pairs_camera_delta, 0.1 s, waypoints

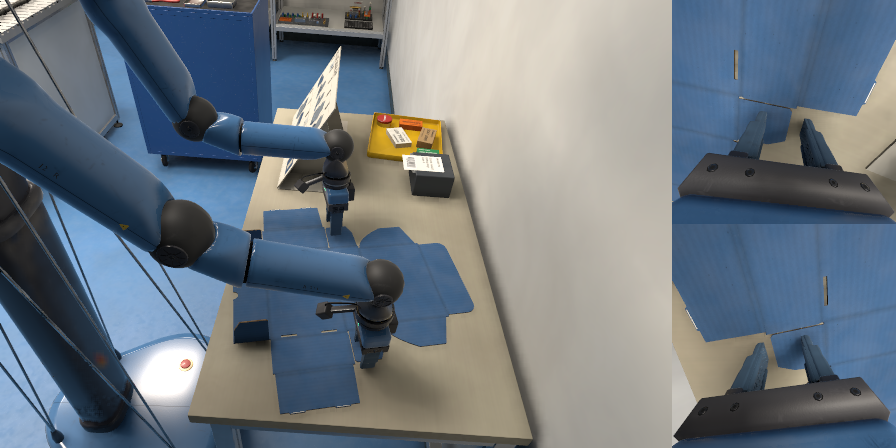R 57 248 894, -7 69 72, -16 -72 67, 48. L -6 -1 1166, -4 79 61, -18 -60 78, 48. Base. Camera 1677, 6 -74 -67

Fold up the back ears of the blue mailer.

R: position x=-1 y=+0 z=+0 rotation rx=+0.0 ry=+0.1 rz=-0.1 | L: position x=-1 y=+0 z=+0 rotation rx=+0.1 ry=+0.1 rz=-0.1 | base forward=+0 left=-1 turn_left=+0.0
